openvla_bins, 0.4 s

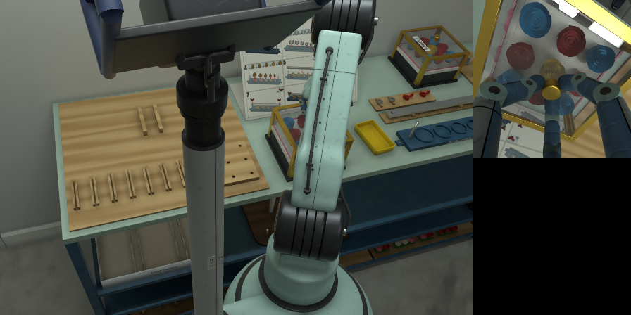R 222 -113 1289, -5 66 75, -96 18 -22, 17, tips 0 -18 146, 15 8 147, -12 7 146. Base. Camera 1030, 7 -65 -75

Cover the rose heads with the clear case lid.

128 128 128 128 128 128 47 128 122 128 132 131 128 124 130 128 128 128 128
